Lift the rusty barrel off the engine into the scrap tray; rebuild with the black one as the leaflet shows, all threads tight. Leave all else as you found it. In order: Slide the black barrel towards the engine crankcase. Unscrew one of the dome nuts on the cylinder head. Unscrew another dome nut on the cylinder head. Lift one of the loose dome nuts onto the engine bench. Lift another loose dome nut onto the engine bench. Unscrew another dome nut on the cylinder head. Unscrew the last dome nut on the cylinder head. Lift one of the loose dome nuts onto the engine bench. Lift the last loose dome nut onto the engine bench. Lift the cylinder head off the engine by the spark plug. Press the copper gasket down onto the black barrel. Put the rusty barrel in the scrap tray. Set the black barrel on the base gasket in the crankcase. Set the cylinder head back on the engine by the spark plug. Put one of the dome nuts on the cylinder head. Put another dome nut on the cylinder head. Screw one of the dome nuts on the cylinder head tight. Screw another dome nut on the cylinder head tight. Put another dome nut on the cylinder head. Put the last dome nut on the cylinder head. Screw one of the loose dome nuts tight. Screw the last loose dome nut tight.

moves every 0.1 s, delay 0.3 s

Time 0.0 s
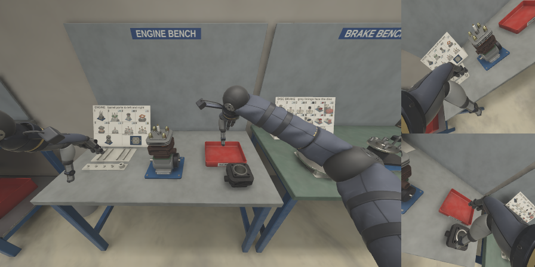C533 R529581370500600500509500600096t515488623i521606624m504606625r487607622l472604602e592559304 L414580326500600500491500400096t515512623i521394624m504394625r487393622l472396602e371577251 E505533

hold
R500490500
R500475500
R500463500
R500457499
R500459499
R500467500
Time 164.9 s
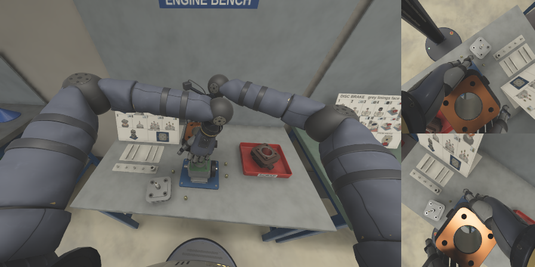C546 R500604345473573437487562578000t564596580i523580605m505584611r487578605l468568591e583555308 L499604336483570570524435572000t565405580i523419605m504416611r487422605l468431591e441541318 E505546

hold
R499501496i500494497r500498501 L501503499r500503501
R499513496e500502500 L501514499
R499519497i499495498 L500519500i499507497
R498517497l501496498 L500517500
R499511497 L501512500l500505497
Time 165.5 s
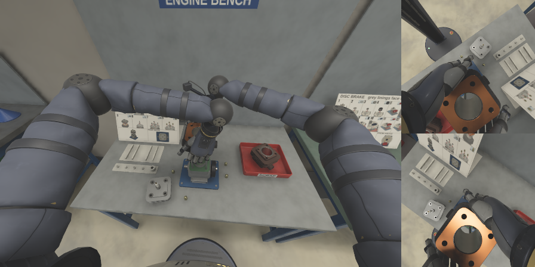C546 R500606345473574438487561578000t564596580i524580605m505584611r487578605l468568591e583556308 L499606336483570570524434571000t565405580i523420605m504416611r487422605l469431591e441542319 E505546

R499505497 L501506500
R500502497l501495497 L502503500
R500502497 L502503500i501507497e500499500
R500502498 L502502500
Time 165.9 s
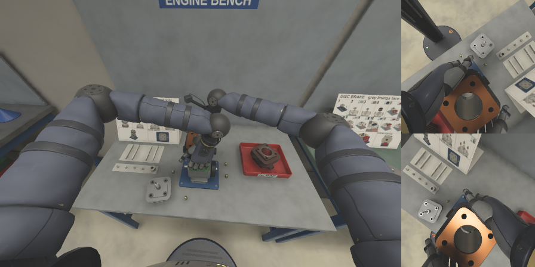C546 R500617345473573437487562578000t564596580i523581605m505584611r487579606l468569591e583561308 L499618336483570569524435572000t565405580i522419605m504416611r487421606l468431591e442549319 E505546

R500501498 L502501501
R499500498r500497499 L501501500l501504497
R499501497 L501502500
R499504497 L501505500
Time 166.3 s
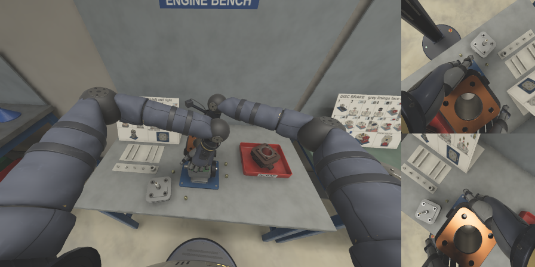C546 R501622345473573437487561578000t564596580i523580605m505584611r487579606l468569591e583564308 L500622336483570570525435572000t565405580i523420604m504416611r487421606l468432591e444550319 E505546

R499508497 L501509500l501504498
R498512497 L500512500i500506498
R498513497i501494497l501494497e497502500 L500513500
R498510497 L500511500
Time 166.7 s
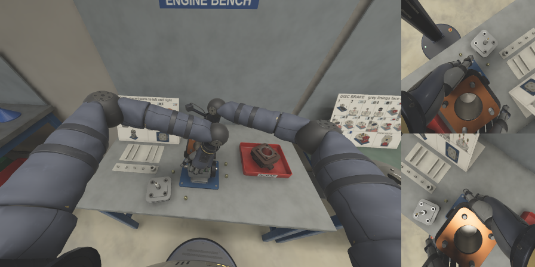C546 R501627345473573438487561578000t564596580i523580605m505584611r487579606l468569591e582566307 L499627336483570569524435572000t565405580i523420604m504416611r487421606l468432591e444553319 E505546

R498507497 L500508499r500504500
R498506497 L500506499
R498504497 L501505500l501504498
R498503496i500496499 L501504500i500503499
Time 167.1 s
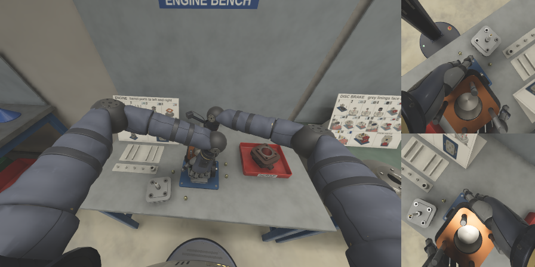C546 R500636345473573437487561578000t564596580i523581605m505584611r487578605l468569591e581570307 L499636336483570569524435572000t565405580i523420605m504416611r487421606l468431591e445558319 E505546

R498503496i499497499r500499501l500497499 L500502501i501500500l501500500
Ri499498500l500498499 Li500496502r499501500l499497502
Ri499499500r500500501l500499500 Li500495502l499496502
R498502497i500501501 L499499500i500495501r499500501
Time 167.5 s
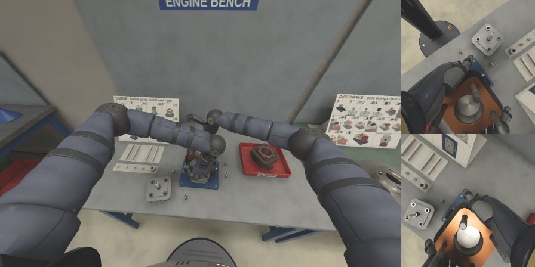C546 R500639346473574438487561578000t564596580i524578603m505584611r487577605l469566590e579572308 L499640337483570569524435572000t565405580i523425603m504416611r487423606l469436589e445561320 E505546

R499502503501501500500r500500501l500501500 L499499493499500501500r500500501
R500502511500501501500i500502501r500501500l500501500 L499498487498500502500i500499500
R501499517499501501500i500503501l500502501 L500493486498500501500r501499500
R502493516499501501500l500502501 L500487489498500501500
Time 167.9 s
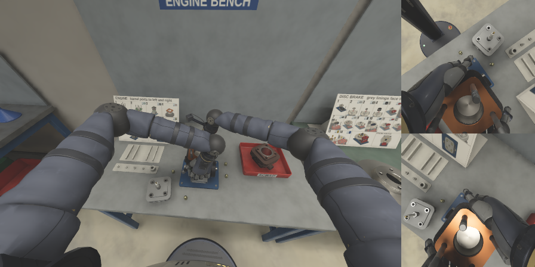C546 R500639347474574438487561578000t564596580i523577604m505584611r487577606l469565590e578573308 L499640336483570569524435572000t565405580i523420605m504416611r486423606l468432591e445561320 E505546

R501480510l500502501 L499475492r500499500
R501466506 L499465494
R501457503e503475505 L500457496
R501452504 L500454496e496472499
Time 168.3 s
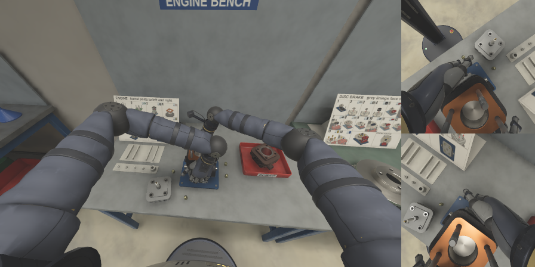C546 R500638352472572437486562577000t564596580i523580605m505584611r487578606l469567590e575573308 L499637331482572567525437574000t565405580i523420605m504416611r487423606l468432591e445560320 E505546

R500451505 L499454494e496471498
R500452507 L499455493
R501455507 L499457493
R500460507 L499463494
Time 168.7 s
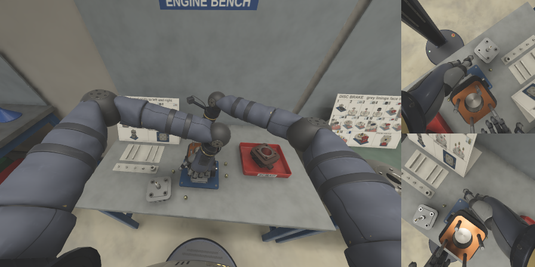C546 R501621355471573437487562578000t564596580i523580605m505584611r487578606l469568591e576564310 L499619329482572567525438574000t565405580i523420605m504416611r486422606l468432591e443550321 E505546

R500476504 L499478496
R500492501
hold
L501500501
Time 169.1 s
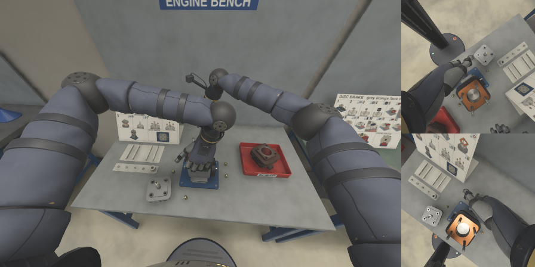C546 R501601358471573437487562578000t564596580i523580605m505584611r487578606l469568591e575554311 L499601326482572567525438574000t565405580i523420605m504416611r486422606l468432591e441540319 E505546

hold
hold
Lt502502501i500499503m500500501
R500500500 Lt511522514i500494512m501497504r500504498l500501500
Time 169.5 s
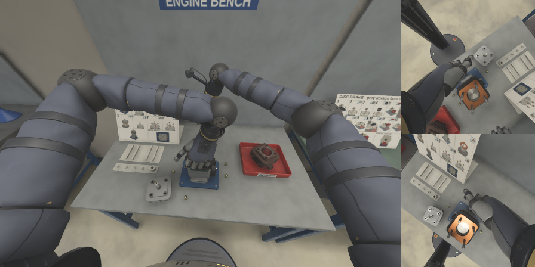C546 R501599358471572437487562577000t564596580i523580605m505584611r487578606l469568591e574553311 L498599326482572567525438574000t565405580i523420605m504416611r486422606l468432591e441539319 E505546

Lt506553533i500485519m501493508r501517492l501507497
Lt478580542i500482516m501486511r502531477l506521487
Lt446582531i500486508m501481510r503530469l509526477
Lt446559513m501486506r502519472l512520476
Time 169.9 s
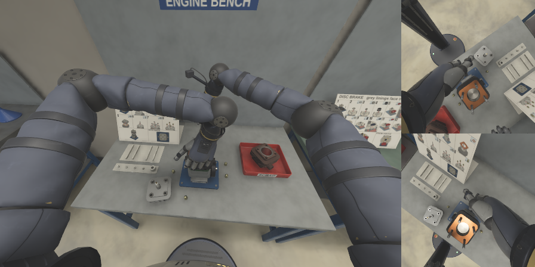C546 R501599358472572437487562577000t564596580i523580605m505584611r487578606l469568591e574553311 L499599326482572567525438574000t568409583i523417609m505415612r486423606l468432591e441539319 E505546

Lt466532499i500495499r502508482l508507484
Lt486513497l502502491
Lr500501496l501500495
R508497497501501500500 L494502502502495498500t497490501i500509501m500509500
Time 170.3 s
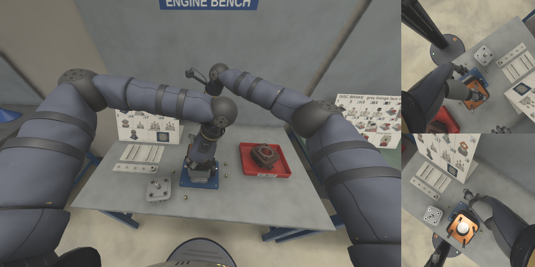C546 R501599358472572437487562577000t564596580i523580605m505584611r487578606l469568591e574553311 L499599326482572567525438574088t529499626i524397625m506395625r489457575l477458570e441539319 E505546

R521492492504502500500 L483505506504487495500t499487501i500512501m500512500r500500499
R534490488508502500500e547490488 L473509510506480493500t500486501i500513500m500512500
R543490485510503500500 L467514513508474491500t500489500i500510500m500512500e461506492
R548491483510504501500 L464517515509472490500t500489500i500511500m500512500
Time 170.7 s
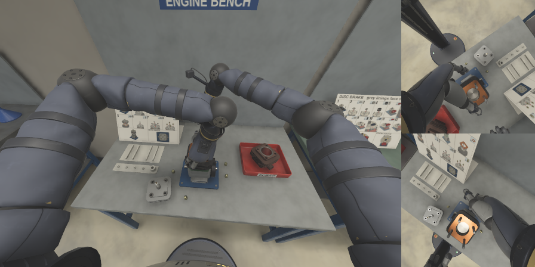C546 R502599357471573438487562578000t564596580i523580605m505584611r487578606l469568591e576553311 L498599326481572567522437574096t515509624i523397625m506396625r490460566l479461560e440539319 E505546

R548491482510504501500 L463517516509472490500t500488500i500512500m500512500
R548492482510503501500 L463518515509472490500t500489500i500511500m500512500
R548491483511503501500 L463518516509471490500t500490500i500510500m500511500
R548492483510504500500 L463518516509471490500t500497500i500505500m500505500
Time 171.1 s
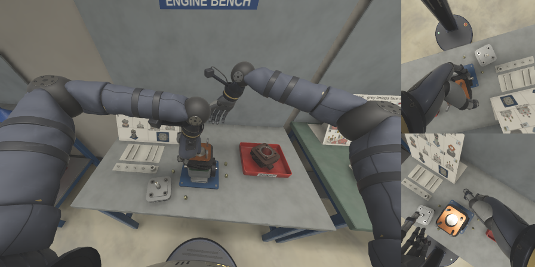C546 R520595352468581450491550586000t564596580i523580605m505584611r487578606l469568591e600549303 L483604332465568565486428568065t515493625i523413626m506412625r490460566l479461560e423542316 E505546

R547492482510504500500 L462518516510472490500t500498500i500504500m500504500
R547492482510503500500 L463517515510472489500t500497499i500503499m500503499
R548492482510503500500e533501450 L465516514509472489500t501482496i499510498m500509497r500500498l500500498e470509478
R548492482510504501500e529501448 L470515511509472490500t500495499i500503499m500502499r499500500l500501500
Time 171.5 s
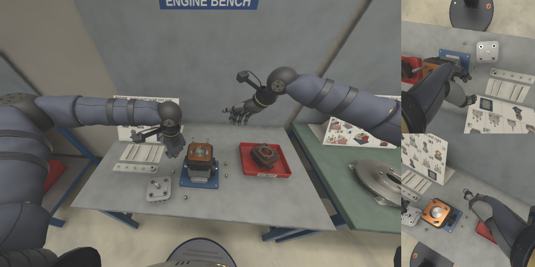C546 R541591345465587466496534594000t564596580i523580605m505584611r487578606l469568591e622549286 L466613339448566554450425543040t515481625i523426626m506426625r490460566l479461560e406548308 E505546

R548493483510504501500e526503444 L477514506509472490500t500503501i501498501m500498501r500500501l500500501
R547493483510504500500 L484514500509472489500l500500501
R545493483510503500500 L488512496507473487500
R539494486508503500500 L491511493506473485500i500499500
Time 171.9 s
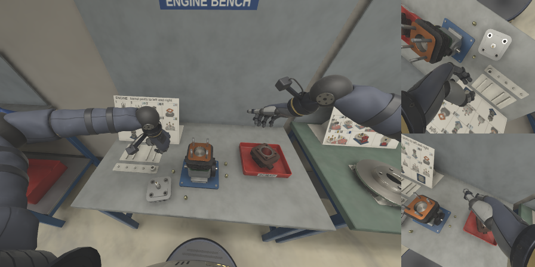C546 R562588338462591483501518598000t564596580i523580605m505584611r487578606l469568591e637551264 L450620344438568539427432505023t516470623i523433624m506432623r490460565l479461559e393553298 E505546

R529495489506502501500 L495511489505473484500
R517497493504501500500 L498511486504474484500
R507499498 L502510484504474483500
L505509482505473483500
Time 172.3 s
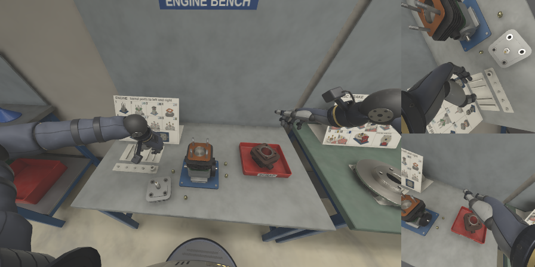C546 R582585332461592500507503600000t564596580i523580605m505584611r487578606l469568591e644552241 L444626342440577520422448465036t515479625i524428626m506428625r490460566l479461560e386558290 E505546

L506509480505473484500
R500500500 L508509478504474484500e491506484
L508509477504474483500e491505483
L508509478505473483500e492507484
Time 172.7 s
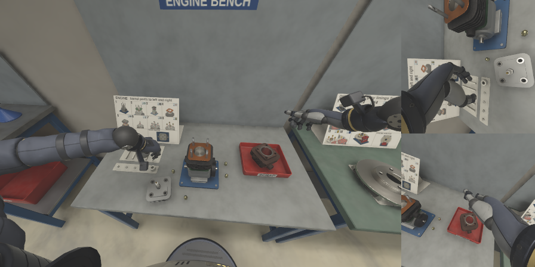C546 R586584330461592503508500600000t564596580i523580605m505584611r487578606l469568591e644553235 L445631334457590504433471432036t515479625i524428625m506428625r490460566l479461560e380562282 E505546

L507509480505473483500e494508486
L506512482504476485500
L505517483503480488500
L505522487502487492500
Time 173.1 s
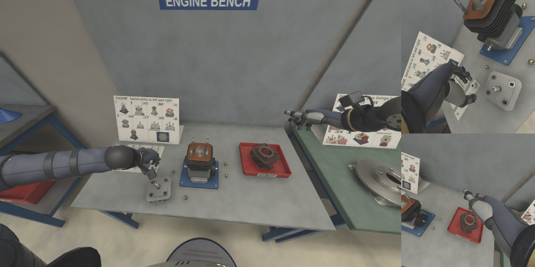C546 R586584330461592503508500600000t564596580i523580605m505584611r487578606l469568591e644553235 L450636324480598498461491408036t515479625i524428625m506428625r490460566l479461560e376565274 E505546

L503526493501494496500
L501521497
L501509499
L500502500
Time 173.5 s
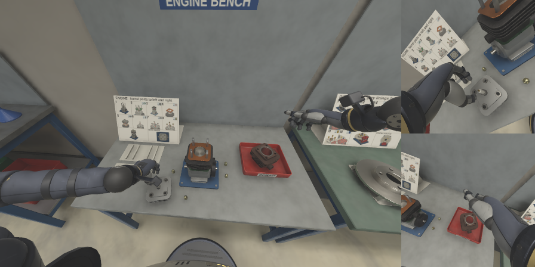C546 R586584330461592503508500600000t564596580i523580605m505584611r487578606l469568591e644553235 L453643317499600500489500401036t515479625i524428625m506428625r490460566l479461560e376570271 E505546

hold
hold
hold
L500512500
L500525500
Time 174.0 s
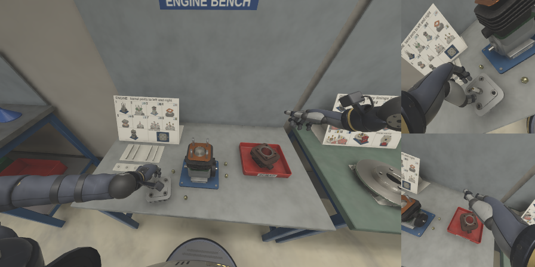C546 R586584330461592503508500600000t564596580i523580605m505584611r487578606l469568591e644553235 L453648317500600501490501401036t515479625i524428625m506428625r490460566l479461560e377573272 E505546

L500527500
L500523500
L500520500e505507505
L500517500
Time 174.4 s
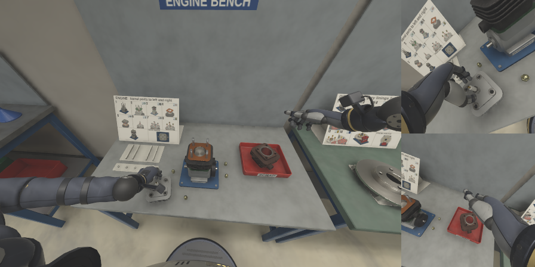C546 R586584330461592503508500600000t564596580i523580605m505584611r487578606l469568591e644553235 L453655316500600500490500401036t515479625i524428625m506428625r490460566l479461560e378576272 E505546

L500509501
L500503500
hold
hold
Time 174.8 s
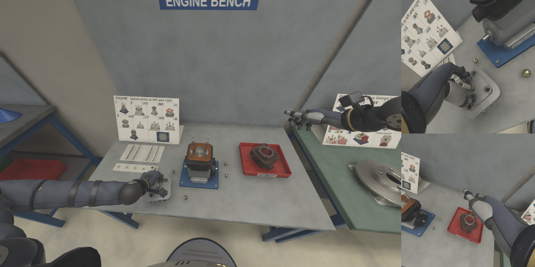C546 R586584330461592503508500600000t564596580i523580605m505584611r487578606l469568591e644553235 L453664317500600500490500401036t515479625i524428625m506428625r490460566l479461560e380579274 E505546

Lt500490500i500509500m500508500
Lt500487500i500512500m500512500
Lt500487500i500512500m500512500
L500500500t500495498i499503499m500502499r500500499
Lt501486495i499505498m500504497r500500498l500500498
Lt502476490i498510496m499509495r500500497l501500497
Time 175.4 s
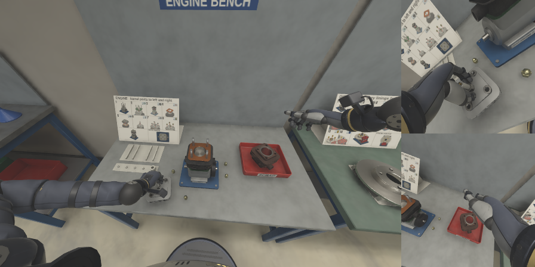C546 R586584330461592503508500600000t564596580i523580605m505584611r487578606l469568591e644553235 L453664317500600500490500401023t515472625i524435626m506434625r490460566l479461560e380580274 E505546

Lt502478492i498509497r500500497
Lt502478492i498510496r500500497l501499497
Lt502482494i499508497m500508497r500500497
Lt502479492i499509497m500509496r500500497l500500498
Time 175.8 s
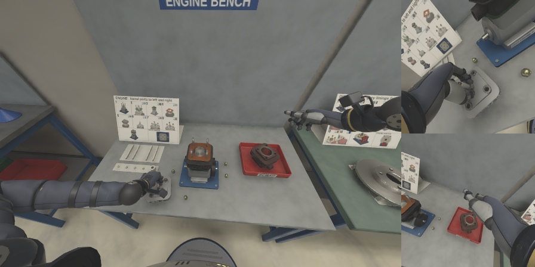C546 R586584330461592503508500600000t564596580i523580605m505584611r487578606l469568591e644553235 L453664316500600500490500401014t515468624i524439625m506437624r490460564l479461558e380580274 E505546

Lt502482494i499507498m500508497r500500497l500500498
Lt502480492i498508497m500509496l500500498
L500498500t502477491i498509497m500510496r500499497l500499498
L500495500501500500500t503474490i498511496m500512495l500499498
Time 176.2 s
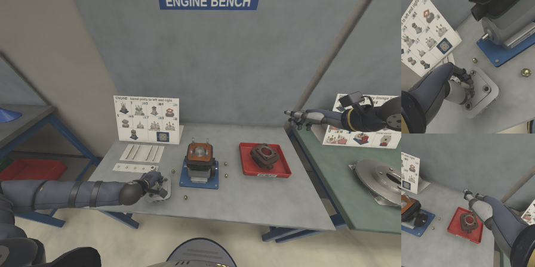C546 R586584330461592503508500600000t564596580i523580605m505584611r487578606l469568591e644553235 L453664316500600500490500401013t515467624i524440625m506438624r490460561l479460555e380580274 E505546

L500492500t503473489i498512496
L500490500502500500500t503472489i498514495m500515494r499499499l500499499
L501486500i497515495m500516493l500499499
L501483499
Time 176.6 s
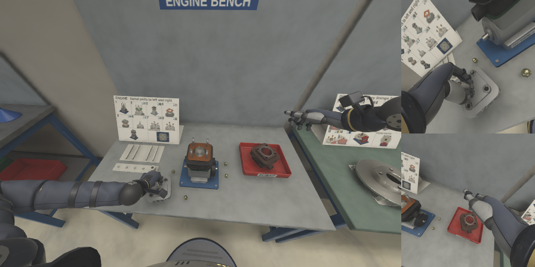C546 R586584330461592503508500600000t564596580i523580605m505584611r487578606l469568591e644553235 L453664316500600501490501401013t515467624i524440625m506437625r490459558l479459552e380580274 E505546

L501478499t503473488r500499499
L500477500
L500483500
L500491499
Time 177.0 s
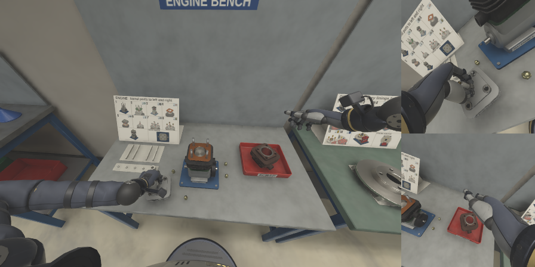C546 R586584330462592503508500600000t564596580i523580605m505584611r487578606l469568591e645553235 L453659316500600502490502401012t515466624i524440625m507437625r490459557l478458551e379578273 E505546

hold
hold
hold
hold
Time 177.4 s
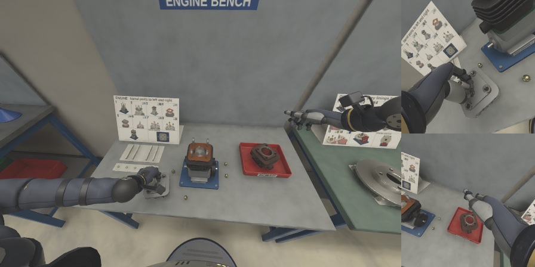C546 R586584330462592503508500600000t564596580i523580605m505584611r487578606l469568591e645553235 L453653316500600502490502401012t515466624i523440625m507437625r490458556l478458551e378575272 E505546

hold
hold
hold
L500483506
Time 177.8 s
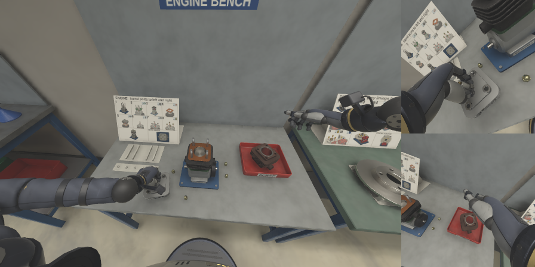C546 R586584330462592503508500600000t564596580i523580605m505584611r487578606l469568591e645553235 L453653316500600502490502401012t515466624i523440625m507437625r490458556l478458551e378575272 E505546

L499469513500501500500
L499463519500502500500
L498463522500503500500
L498462524e498482503
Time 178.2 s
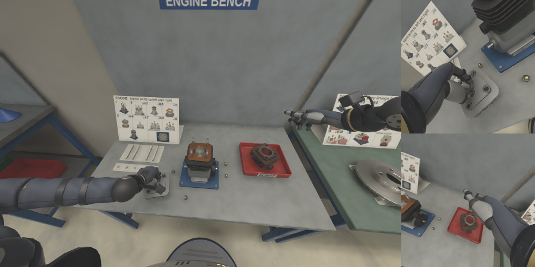C546 R587584330462592503508500600000t564596580i523580605m505584611r487578606l469568591e645553235 L453651317500600502490502401012t515466624i523440625m507437625r490458556l478458551e377575272 E505546

L498463524500502499500e500483504
L499463524500503499500e499485503
L500462523500503500500e501489505
L503461521501503500500e503488508
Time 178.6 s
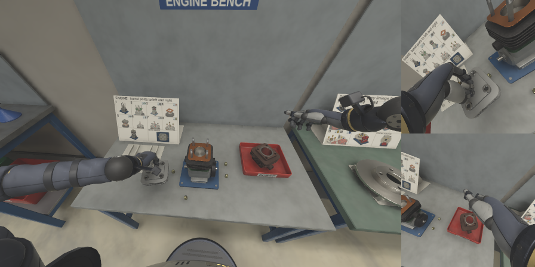C546 R586584330462592503508500600000t564596580i523580605m505584611r487578606l469568591e645553235 L452636327500600502487502401012t515466624i523440625m507437625r490458556l478458551e376567272 E505546

L508462520501503500500
L514463518500503500500
L520464514500503500500i498513494m498516491r500499500
L526466510500503500500
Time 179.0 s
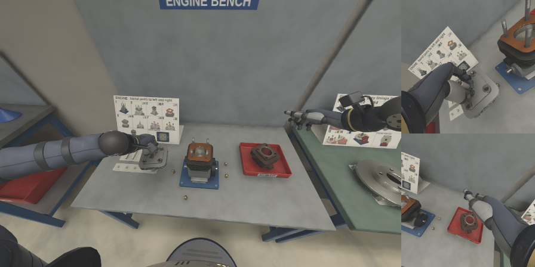C546 R587584330462592503508500600000t564596580i523580605m505584611r487578606l469568591e645553235 L453621337501600502482502402012t515466624i523440625m507437625r490458556l478458551e376562274 E505546

L531470506500503500500
L535474502500503500500
L537477498500503499500e523490528
L538480496
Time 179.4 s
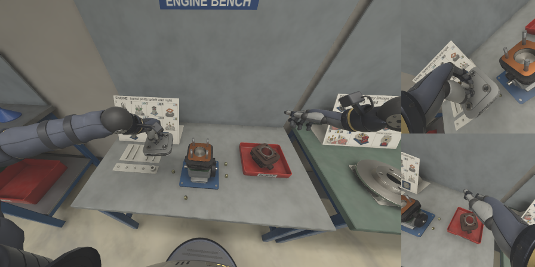C546 R587584330462592503508500600000t564596580i523580605m505584611r487578606l469568591e645553235 L461606344501600502478502403012t515466624i524441625m505438625r490457556l478458551e381558284 E505546

L539482494501502500500
L540482493500503500500
L539482493500503500500
L538483493t501473489i498512496m501515493
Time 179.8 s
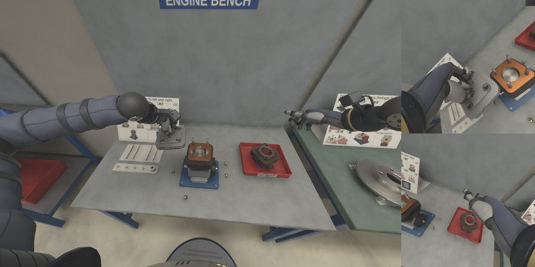C546 R586584330462592503508500600000t564596580i523580605m505584611r487578606l469568591e644553235 L477597344502600501474502403012t516466624i524441624m504438624r490457556l478458551e391555296 E505546

L537485493500502499500e533491520
L530491495500502499500e525491514
L521498496
L511508497500501500500
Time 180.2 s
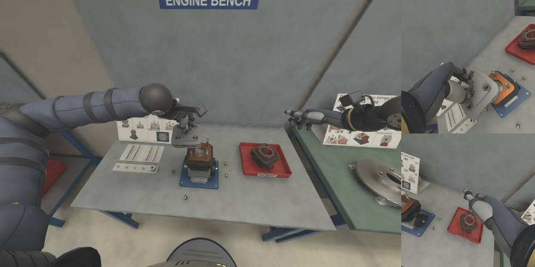C546 R586584330462592503508500600000t564596580i523580605m505584611r487578606l469568591e644553235 L494591342502600501470502405012t516466624i524441625m505438625r490457556l478458551e405552308 E505546

L504512499
L500508499
L500500499
hold
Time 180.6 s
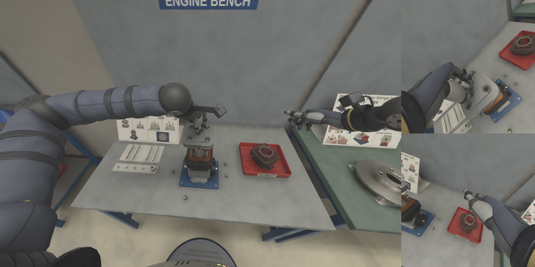C546 R586584330461592503508500600000t564596580i523580605m505584611r487578606l469568591e644553235 L504593340502600500468501405012t515466624i524441625m506438625r490457556l478458551e414552313 E505546

hold
hold
hold
L498496499
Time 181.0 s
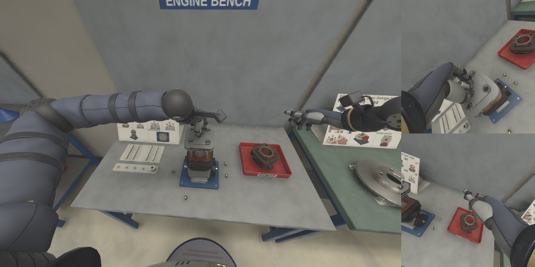C546 R586584330461592503508500600000t564596580i523580605m505584611r487578606l469568591e644553235 L505595340503600501468501405012t515466624i524441625m506438625r490457556l478458551e414553313 E505546

hold
hold
hold
hold
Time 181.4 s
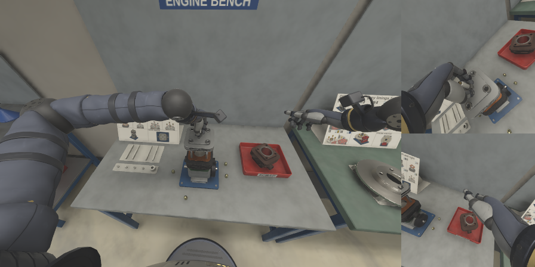C546 R586584330461592503508500600000t564596580i523580605m505584611r487578606l469568591e644553235 L504595340502600501468501405012t515466624i524441625m506438625r490457556l478458551e414553312 E505546

hold
hold
L500499499501500500500
L500502499502501499500
